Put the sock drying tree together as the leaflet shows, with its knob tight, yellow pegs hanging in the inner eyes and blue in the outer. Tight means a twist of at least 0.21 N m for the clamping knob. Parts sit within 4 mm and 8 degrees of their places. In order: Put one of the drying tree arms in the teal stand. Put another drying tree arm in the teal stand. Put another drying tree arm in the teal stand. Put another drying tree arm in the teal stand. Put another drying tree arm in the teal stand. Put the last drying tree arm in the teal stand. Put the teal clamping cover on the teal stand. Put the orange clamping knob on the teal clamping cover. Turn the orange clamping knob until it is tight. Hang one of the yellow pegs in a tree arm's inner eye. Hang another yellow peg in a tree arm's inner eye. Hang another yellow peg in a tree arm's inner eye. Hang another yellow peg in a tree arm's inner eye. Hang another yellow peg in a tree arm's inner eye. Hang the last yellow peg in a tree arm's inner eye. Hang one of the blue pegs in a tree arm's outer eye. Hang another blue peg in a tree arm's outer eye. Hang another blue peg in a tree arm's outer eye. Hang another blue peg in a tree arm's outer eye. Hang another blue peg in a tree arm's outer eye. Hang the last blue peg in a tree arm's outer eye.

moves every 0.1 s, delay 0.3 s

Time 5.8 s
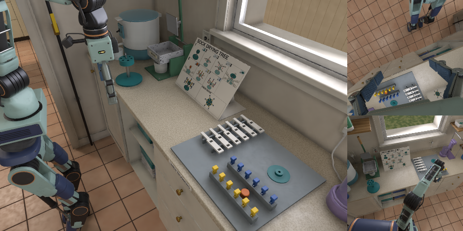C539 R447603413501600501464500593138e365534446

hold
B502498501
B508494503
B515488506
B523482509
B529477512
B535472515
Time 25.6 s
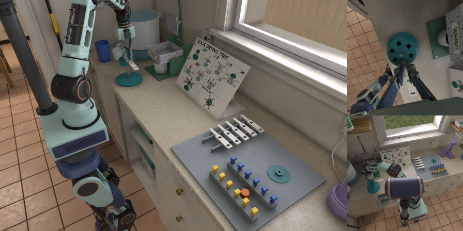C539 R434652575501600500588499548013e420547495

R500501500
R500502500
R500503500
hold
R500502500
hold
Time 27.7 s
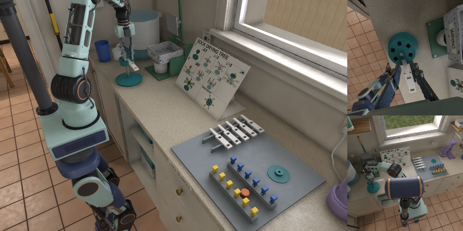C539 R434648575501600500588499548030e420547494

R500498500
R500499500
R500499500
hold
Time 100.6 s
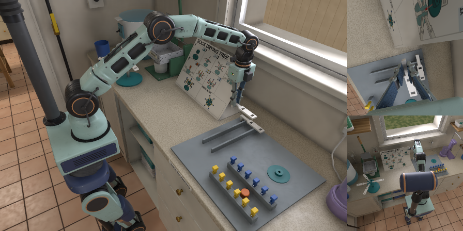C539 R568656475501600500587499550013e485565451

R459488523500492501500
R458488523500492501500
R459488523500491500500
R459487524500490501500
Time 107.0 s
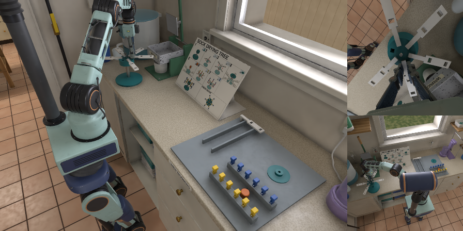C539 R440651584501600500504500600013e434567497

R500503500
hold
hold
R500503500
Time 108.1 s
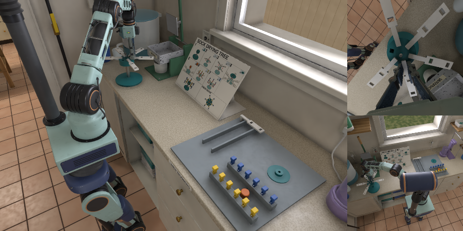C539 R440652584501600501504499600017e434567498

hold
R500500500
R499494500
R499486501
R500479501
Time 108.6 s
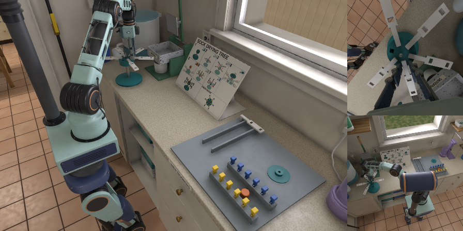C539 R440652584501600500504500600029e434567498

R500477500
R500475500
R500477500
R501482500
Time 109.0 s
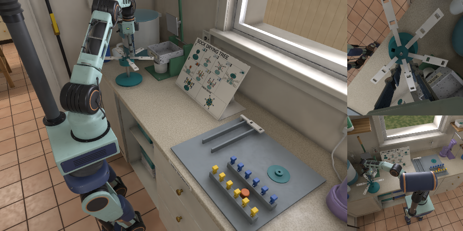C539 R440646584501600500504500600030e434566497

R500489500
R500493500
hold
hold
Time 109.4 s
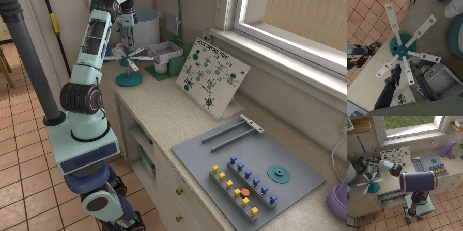C539 R440637584501600500504500600030e433565496

hold
R500500500
hold
B500496500
B501489500
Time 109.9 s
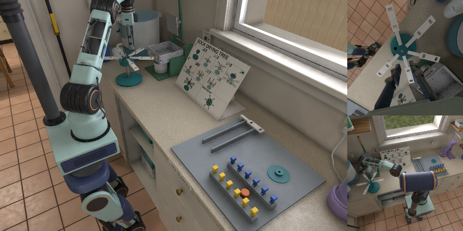C539 R440636584501600500504500600030e433565497

B501481500
B502475500
B502470500
B502468501
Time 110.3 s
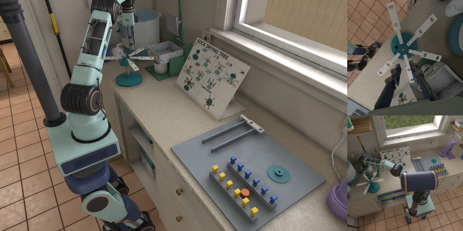C539 R442636582501600500504500600030e434565495

B502469501
B502472500
B502476500
B501483500
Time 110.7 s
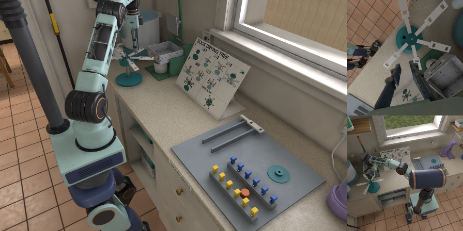C539 R449636571501600500504500600030e441565485

B501491500
hold
hold
hold
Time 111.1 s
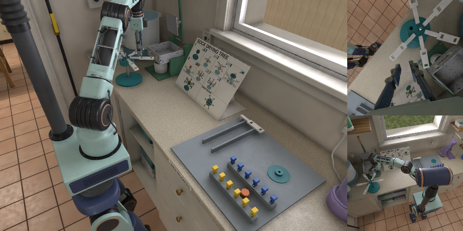C539 R454635562501600500504500600030e447565476

hold
hold
hold
R505500494500501500510
R511500487500502500500
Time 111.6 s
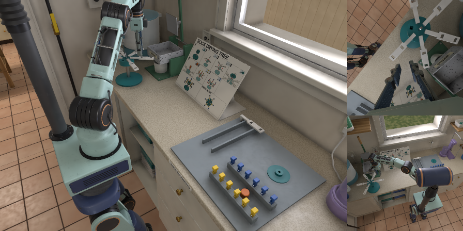C539 R454635563501600500504500600030e447565475

R517499481500504500500
R520499476500505500500
R523499472500507500500
R527499468500508500500
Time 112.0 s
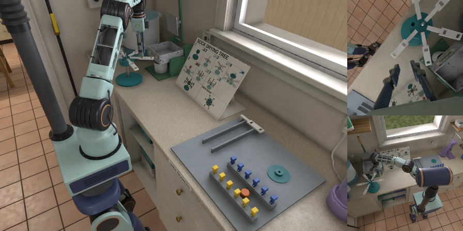C539 R458636559501600500506500600040e448562473

R530499465500509500500
R531499463500510500500
R531499463499511500500
R532499463499511500500
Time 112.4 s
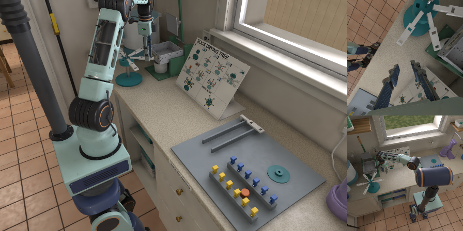C539 R467635548501600501515499599040e452552462

R532500463499511500500
R531500463499512500500
R531500464500512500500
R532500464500513500500
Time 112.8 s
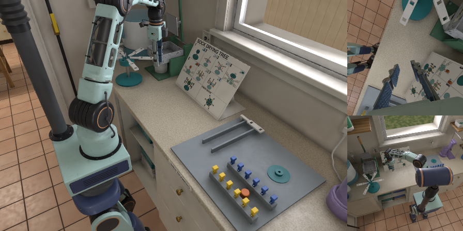C539 R482635529501600501533499594040e454544450

R532501464499513500500
R532502466499512500500
R533503467499512500500
R534504466499512500500
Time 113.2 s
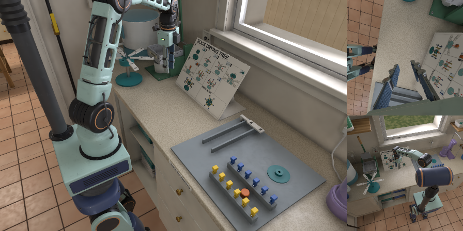C539 R496635513501600501550499586040e455539440

R535506467500512500500
R535507469500512499500
R535509470499511499500
R536510471499511500500
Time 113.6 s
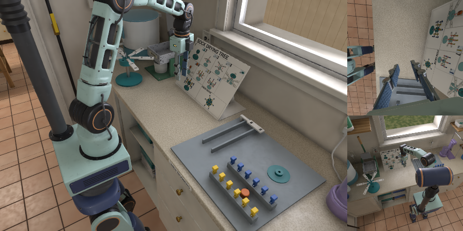C539 R510637498500600500565500576040e457538435

R538511472500511500500
R538512473500510500500
R537514475500509499500
R538516477500508499500
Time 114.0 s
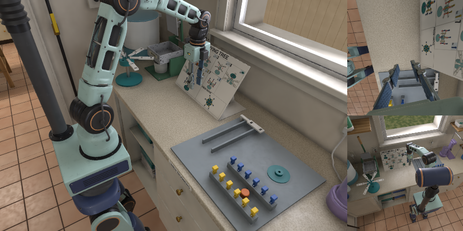C539 R526641484500600499578500563040e462539433

R538516477500506499500
R540516478500504499500
R539516479
R539517479
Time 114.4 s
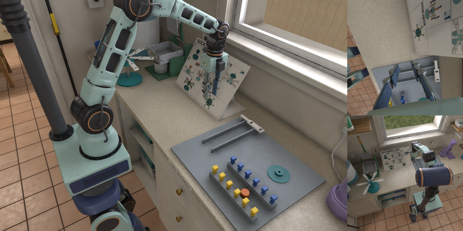C539 R542647473501600500585500552040e470543433

R540519480
R540520484
R541522491
R540523498
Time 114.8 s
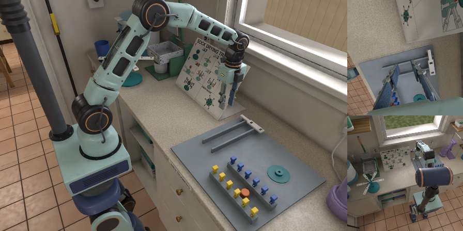C539 R559655463501600499586500550040e482550434

R537523504
R534523509
R529520511
R524517512
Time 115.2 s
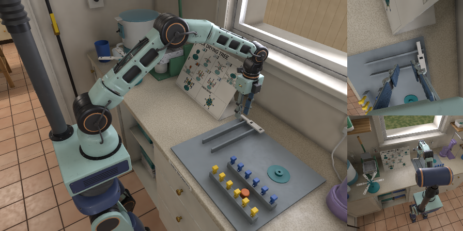C539 R577664460500600499586500550040e497563435

R516512510
R510509507
R507505504
R504502503
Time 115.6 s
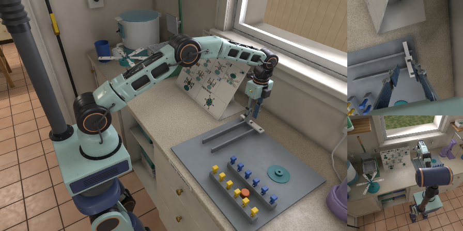C539 R589673464500600499586500550040e507581437

R502501502
R501501501500500500500
hold
hold
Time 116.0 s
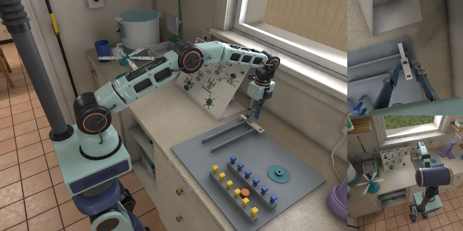C539 R591675466501600499586499550040e510587438

hold
hold
R500505500
R500511499500501500500
R500514499
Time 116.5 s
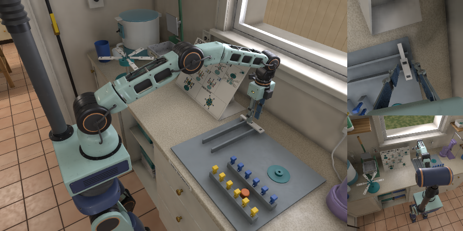C539 R591675466501600499586499550040e510588438

R500513499
R500510499
R501508499
R501505499
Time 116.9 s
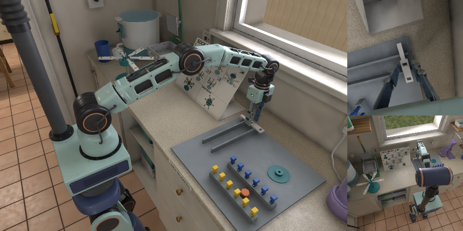C539 R591679466501600499587500550040e510589438

hold
R500500500
hold
hold
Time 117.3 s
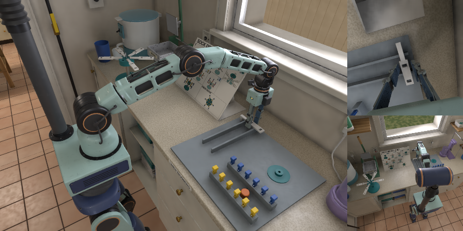C539 R592682465501600499587500550040e511591438

R500500500500500500460
hold
hold
hold
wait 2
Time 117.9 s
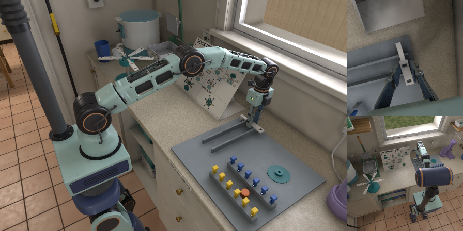C539 R592682465501600499587499550026e511591438

hold
hold
R500493500
R500486500
R499478499
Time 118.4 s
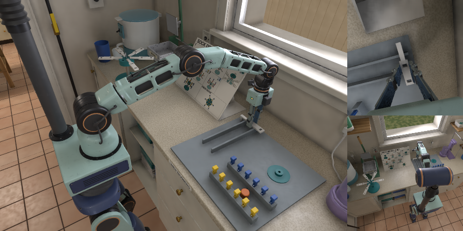C539 R592682465501600499587500550024e511591438

R496473498
R489468495
R480467492500498501500
R474471489500491501500e480458488
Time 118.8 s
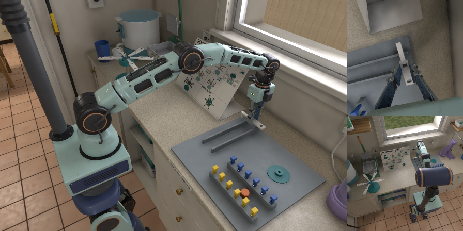C539 R591675465501600499587499550024e510588438

R471476488500485501500
R471479488499482501500
R472481489499481501500
R473483492500481501500
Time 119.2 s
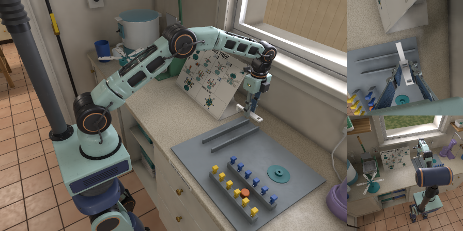C539 R582662461501600500582499557024e503572435

R474484494500482501500
R474485498500481501500
R473487501499481501500
R474489503499481501500
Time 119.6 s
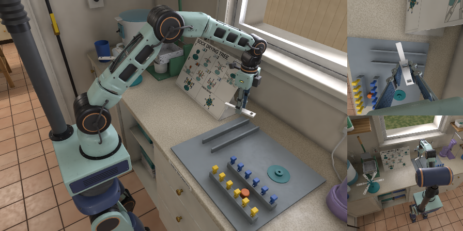C539 R570654457501600500562499578024e493557430

R475490505500481501500
R477492507500482501500
R477493509500481500500
R477494511500482500500
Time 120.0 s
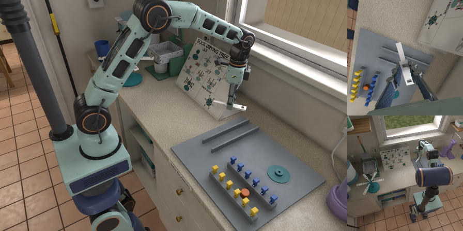C539 R559649458501600500537500593024e484548426

R478495512500482501500
R479495512500481501500
R480495511500481501500
R480495511500482500500
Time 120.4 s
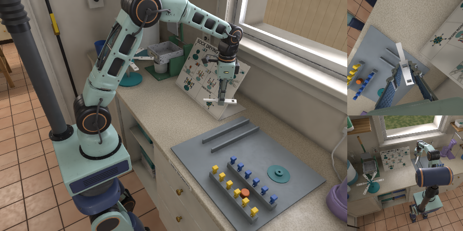C539 R548646463501600500510500600024e477543424

R480495511500482500500
R480496511500481501500
R480496511500481501500
R480496511500481500500
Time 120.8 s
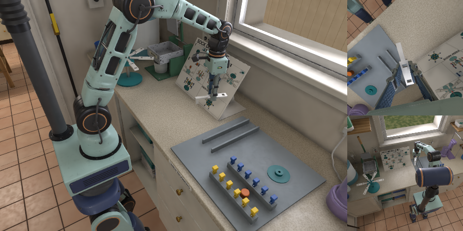C539 R540644468501600501481500598024e472540423

R480495511500481500500
R480495511500481501500
R481495511500481501500
R481495510500482500500
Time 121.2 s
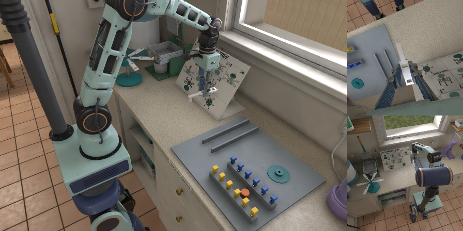C539 R531642473501600501453500588024e468538423

R481495511500481500500
R482496510500481501500
R482496510500482501500
R482496510500482500500
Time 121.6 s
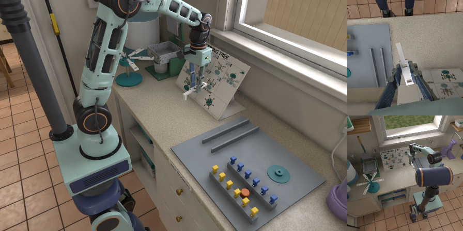C539 R522640478500600501430500572024e464536422

R482496511500481500500
R482496511500481500500
R482496511500482501500
R482497512500481501500
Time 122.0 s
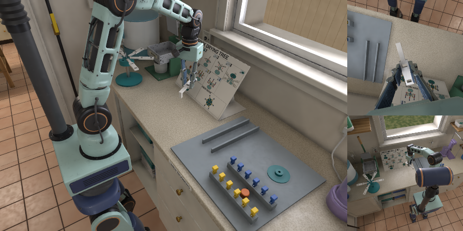C539 R514638483500600501413500549024e460535422

R483497512501481500500
R483497511501482500500
R482496511500482500500
R482497512500481500500
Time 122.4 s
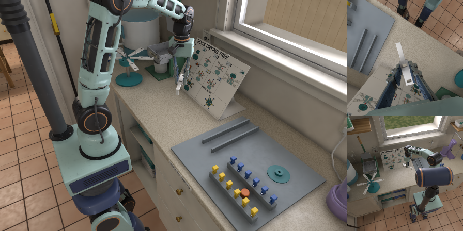C539 R506636488499600500402499521024e458534422

R483497512500481500500
R483498512500481501500
R483498512500481501500
R483498512500481500500
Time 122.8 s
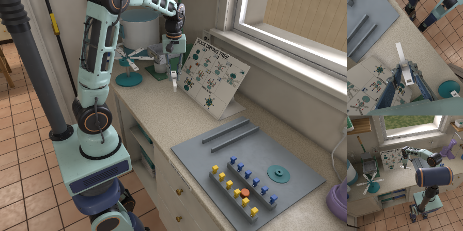C539 R499635493499600501400499493024e456534422

R483497512500481500500
R482497512501482500500
R483498512501482500500
R483498512500481500500
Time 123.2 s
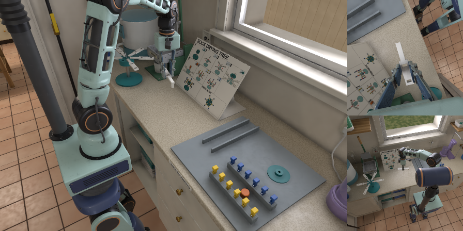C539 R491634498499600500407499464024e456534424

R483498513500481500500
R483499514500481500500
R483499513500482500500
R482499514500482501500e507504506
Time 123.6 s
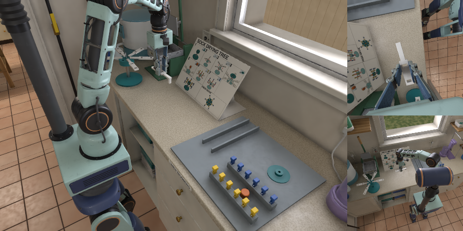C539 R483633504499600500421499439024e456534425

R483499514500481501500
R484499514501481500500
R482500514501481500500
R482500514500482500500
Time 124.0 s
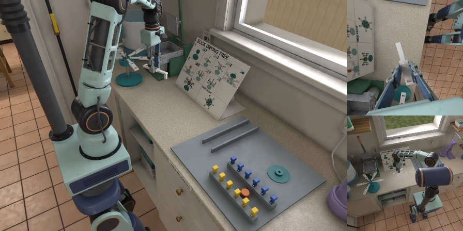C539 R476632510499600500441499419024e457536428

R483500515500482500500
R483500515500481500500
R481500516501481500500
R481500517501481500500
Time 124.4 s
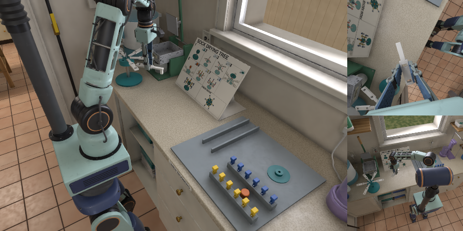C539 R468632516499600500466499406024e459538432

R482500516500482500500
R482500516500482500500
R481500517501481500500
R481500517501481500500
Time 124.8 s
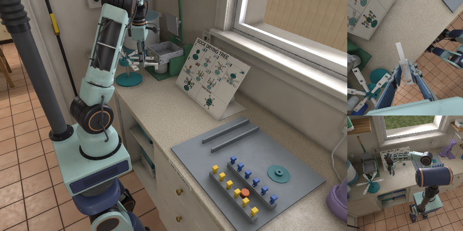C539 R460632523499600500495499400024e461540437

R481501517500482500500
R480501518500481501500
R479500519500481501500
R479500519501481500500
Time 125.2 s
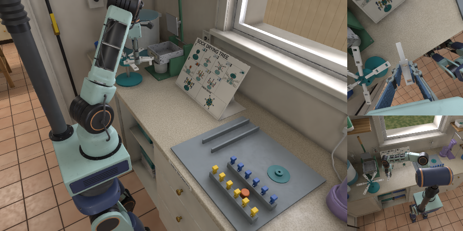C539 R452632531499600500524500403024e463544444

R479501519501481500500
R478501520501482500500
R477500521500482500500
R475500522500481500500
